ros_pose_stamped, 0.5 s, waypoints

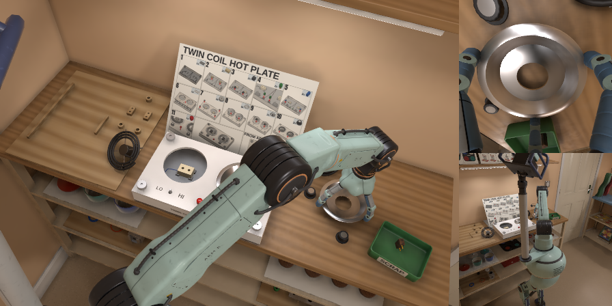R 506 -373 37, 1 0 -100, 51 -86 0, 137, tips 0 -82 146, 64 36 146, -64 36 146. Base. Camera -177 -218 1030, 57 17 -80, 35 -94 5
pose: {position: {x: 0.5057, y: -0.3729, z: 0.0367}, orientation: {x: 0.965, y: 0.262, z: 0.003, w: 0.001}}
gripper: {position: 0.1368}
thumb: {thumb_x: 0.0000, thumb_y: -0.0824, thumb_z: 0.1457}
index: {index_x: 0.0641, index_y: 0.0364, index_z: 0.1462}
middle: {middle_x: -0.0637, middle_y: 0.0360, middle_z: 0.1463}
base: {forward: 0.0000, left: 0.0000, turn_left: 0.000}

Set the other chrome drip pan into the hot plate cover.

pose: {position: {x: 0.5055, y: -0.3728, z: 0.0618}, orientation: {x: 0.965, y: 0.262, z: 0.003, w: 0.002}}
gripper: {position: 0.1224}
thumb: {thumb_x: 0.0000, thumb_y: -0.0731, thumb_z: 0.1485}
index: {index_x: 0.0505, index_y: 0.0288, index_z: 0.1485}
middle: {middle_x: -0.0507, middle_y: 0.0297, middle_z: 0.1485}
base: {forward: 0.0000, left: 0.0001, turn_left: 0.000}
